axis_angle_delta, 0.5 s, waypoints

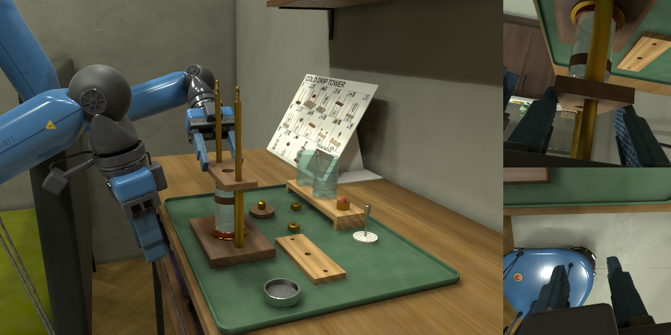R 361 -279 94, 21 3 -98, 15 -99 0, 40. L 522 -99 157, 0 -80 -60, 100 -1 0, 57. Base. Camera 309 -857 378, 33 90 -29, 94 -34 0

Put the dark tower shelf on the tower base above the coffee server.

right position: 0.0 0.1 0.0
left position: 0.0 0.0 -0.1; rotation: 0.81 0.39 0.44 0.7; gripper: 7.2
base: 0.0 0.0 0.0
